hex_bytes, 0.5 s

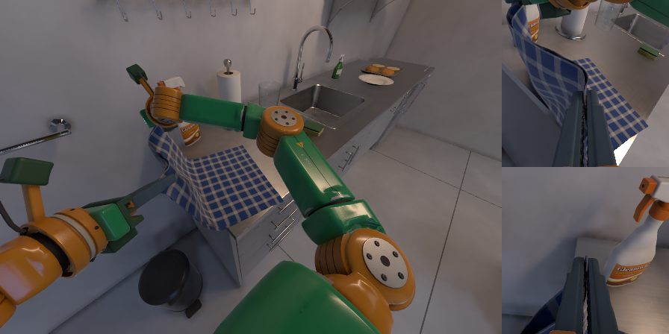R -274 247 446, -55 48 68, 74 -8 66, 3. L -161 246 208, 24 40 89, 93 -36 -9, 3. Head -42 45. Camera 1369, 0 71 71, 100 0 0

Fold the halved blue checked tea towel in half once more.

765A5B7887607B69FCF497B79F797F7A980B9C7F54800800
